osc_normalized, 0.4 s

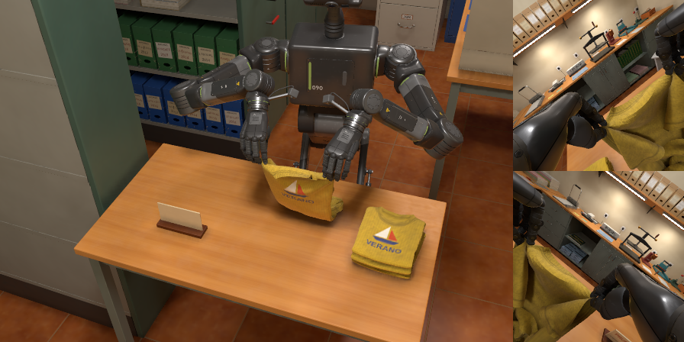R 506 -142 272, 23 10 -97, 97 1 23, 0, tips 16 38 124, 22 49 125, 4 49 125, -13 47 122, -28 49 109. L 540 51 272, 18 -17 -97, -92 32 -23, 0, tips 14 -36 125, 23 -51 126, 4 -52 126, -13 -47 122, -28 -49 110. Base. Camera 1717 157 1260, -75 -20 -64, -22 98 -5

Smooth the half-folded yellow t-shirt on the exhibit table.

[-0.129, 0.025, 0.372, -0.021, -0.135, 0.001, 1.00, 0.000, 0.000, 0.000, 0.000, 0.000, 0.000, 0.000, 0.000, 0.000, 0.000, 0.000, 0.000, 0.000, 0.000, 0.000, -0.128, 0.025, 0.372, -0.026, -0.136, 0.008, 1.00, -0.003, 0.006, 0.003, 0.000, 0.000, 0.000, 0.000, 0.000, 0.000, 0.000, 0.000, 0.000, 0.000, 0.000, 0.000, 0.000, 0.000, 0.000]
